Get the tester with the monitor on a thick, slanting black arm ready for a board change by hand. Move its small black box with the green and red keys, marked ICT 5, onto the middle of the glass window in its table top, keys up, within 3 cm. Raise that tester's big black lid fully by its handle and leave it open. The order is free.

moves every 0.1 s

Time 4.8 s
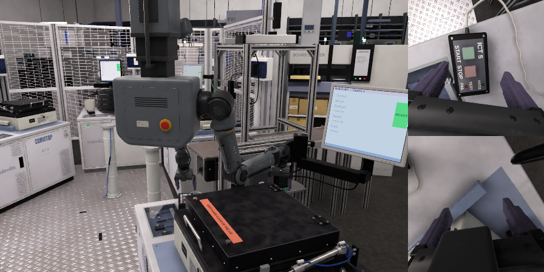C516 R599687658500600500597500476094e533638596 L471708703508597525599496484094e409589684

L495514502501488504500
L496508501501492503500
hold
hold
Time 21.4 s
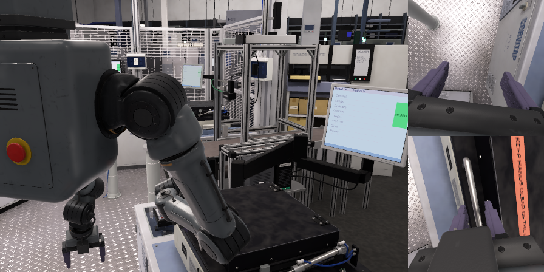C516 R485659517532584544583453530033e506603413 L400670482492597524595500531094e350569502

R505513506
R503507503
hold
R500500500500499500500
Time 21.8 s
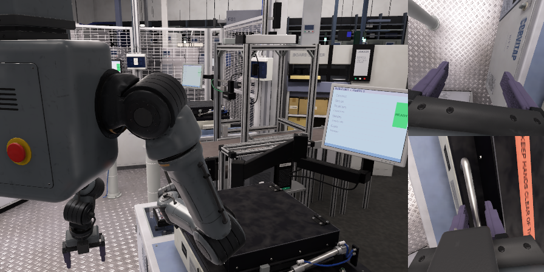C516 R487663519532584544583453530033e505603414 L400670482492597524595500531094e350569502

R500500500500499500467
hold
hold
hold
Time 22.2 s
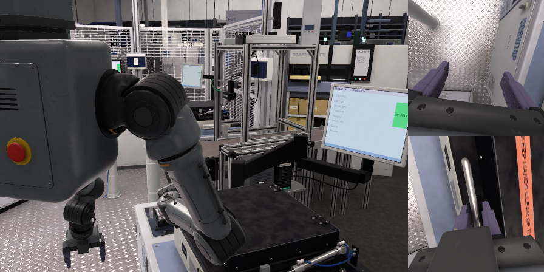C516 R487663519531584544583453530017e505603413 L400670482492597524595500531094e350569502

hold
hold
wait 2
R502493500500500500500
R503484501
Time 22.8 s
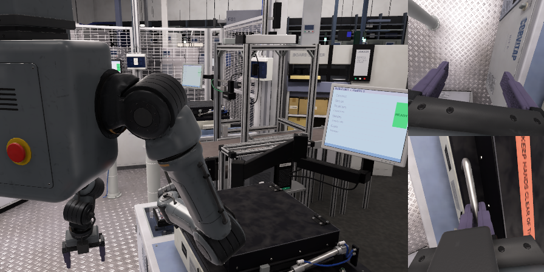C516 R486662519531584544583453530011e505604413 L399670482492597525595500531094e350569502

R506474502
R507464502
R510457503501500498500
R512453504
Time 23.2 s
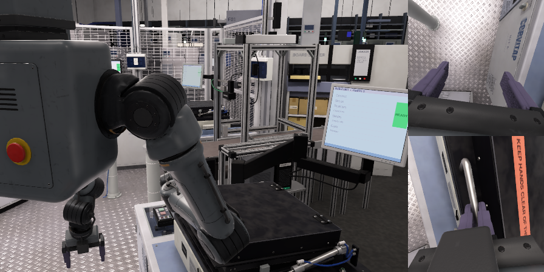C516 R489649520531584544583453530011e508602413 L400669482492597524595500531094e350569502

R516450505
R519447506501500498500
R522446507
R524447508
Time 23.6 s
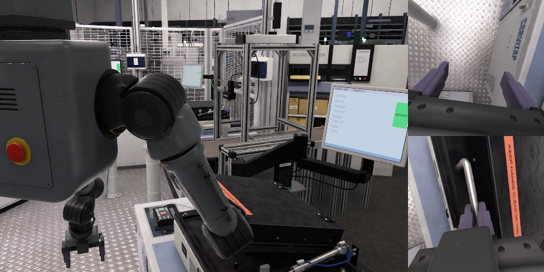C516 R495628522532584544583453530011e509601416 L399669482492597524595500531094e350569502

R527452510501500498500
R529449510
R533448511
R535451512502499498500
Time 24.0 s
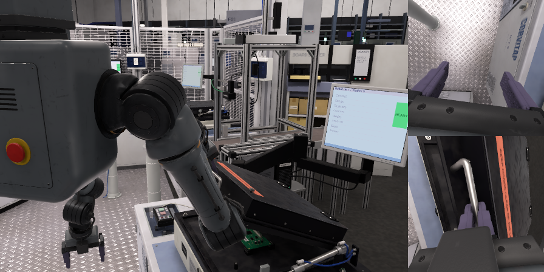C516 R506608526533584544583452530011e507600423 L399670482492597525595500531094e350569502

R536455513502499497500
R539456513
R541458514
R542461515
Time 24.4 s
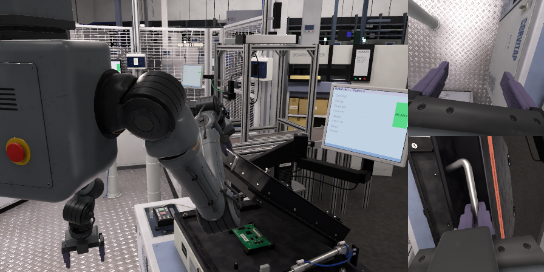C516 R521590531533583545582451530011e505597434 L399670482492597525595500531094e350569502

R544464515502500497500
R546466516
R546469516501499498500
R547471516
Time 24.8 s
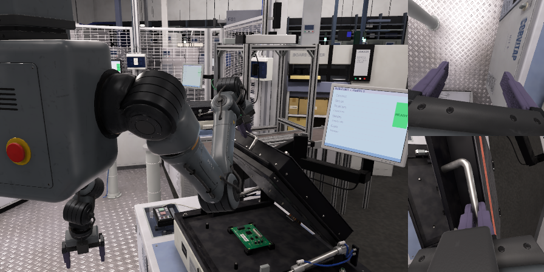C516 R538575538534582546582450529011e506589446 L399670482492597525595500531094e350569502

R548473516501500497500
R549476516
R550478516500500497500
R550480517
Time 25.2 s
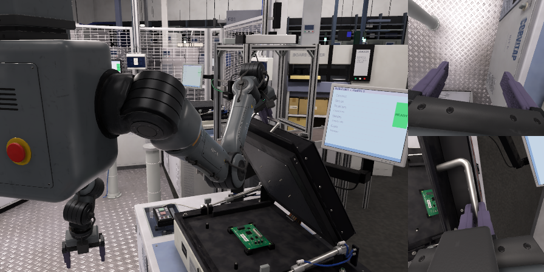C516 R559564545536581546580448529011e511577456 L400670482492597525595500531094e350569502

R549483516501500498500
R547486515
R543489514
R538492512
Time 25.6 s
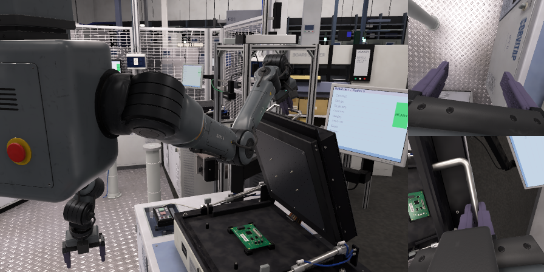C516 R578558552537581546580447528011e518563462 L400670482492597525595500531094e350569502

R531494509500500498500
R525496507
R519497505
R513498503
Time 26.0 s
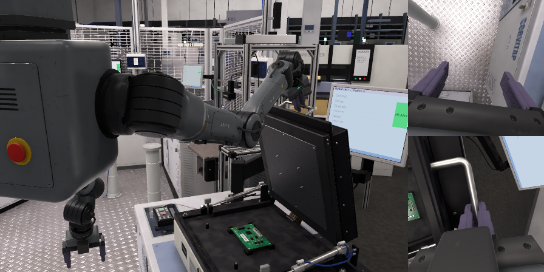C516 R589556556537580546580447528011e522552464 L400670482492597525595500531094e350569502

R507498500
hold
hold
R504502500500499499522
hold
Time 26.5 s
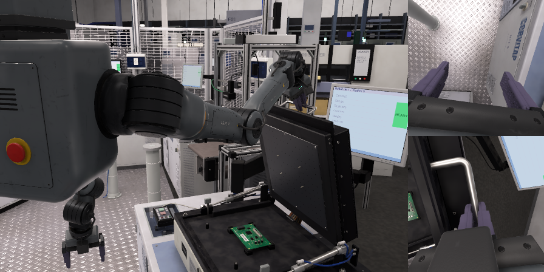C516 R590556556537580547580447528011e522551465 L399670482492597524595500531094e350569502

hold
hold
hold
R498498500
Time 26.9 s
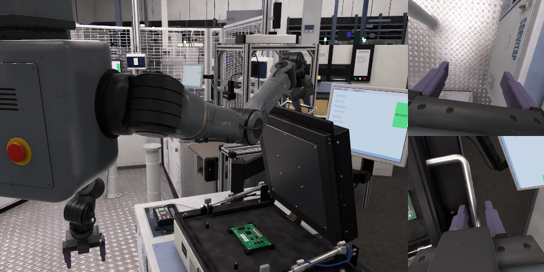C516 R591557556538580547579446529033e522551464 L400670482492597524595500531094e350569502

R495493496
R493486492
R490479488
R488473485
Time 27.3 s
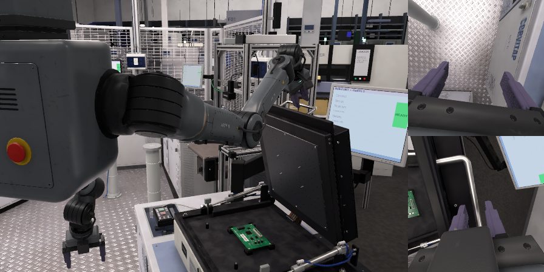C516 R588549552538580547579446529033e522553464 L400670482492597524595500531094e350569502

R487472484
R487473484500500500500
R489477486
R492483490
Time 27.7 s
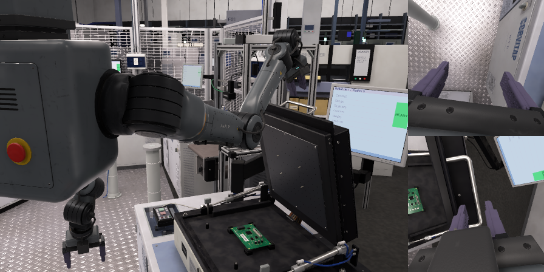C516 R582538545538580547579446529033e522554464 L400670482492597524595500531094e350569502

R496491495
hold
R500500500
hold
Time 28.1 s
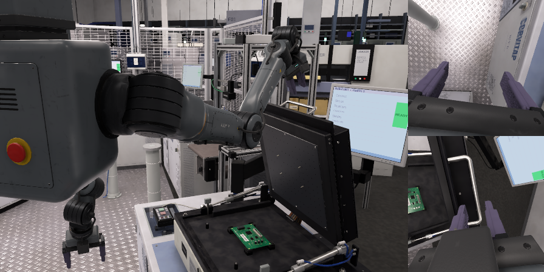C516 R582537545538580547579446529033e522553464 L400670482492597524595500531094e350569502

hold
hold
hold
hold
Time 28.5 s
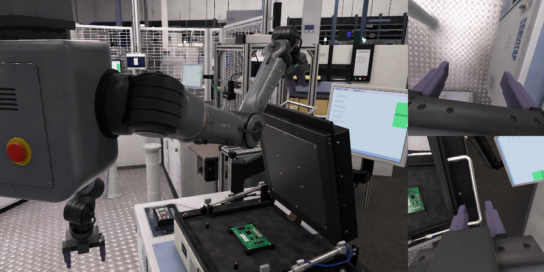C516 R582537545538580547579446529033e522553464 L400670482492597524595500531094e350569502

done
